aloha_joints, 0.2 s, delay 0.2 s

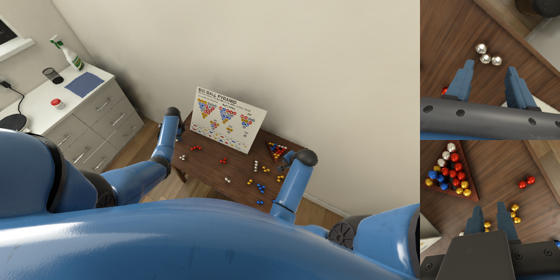R joints 23 -6 108 0 -85 24, 435 -363 113, 27 -11 -96, -71 -69 -12, 24. L joints 7 21 64 1 -85 -90, 553 271 46, 0 -1 -100, 99 13 0, 49. Torso joints 796. Base. Head 9 62. Camera 94 10 903, 47 7 -88, 15 -99 0
[0.123, 0.360, 1.125, 0.014, -1.483, -1.569, 0.52, 0.396, -0.096, 1.880, 0.002, -1.491, 0.417, 0.25, 0.796, 0.000, 0.000, 0.000, 0.150, 1.078]

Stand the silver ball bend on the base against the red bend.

[0.121, 0.385, 1.009, 0.014, -1.392, -1.559, 0.52, 0.396, -0.097, 1.881, 0.003, -1.491, 0.417, 0.25, 0.796, 0.000, 0.000, 0.000, 0.151, 1.078]
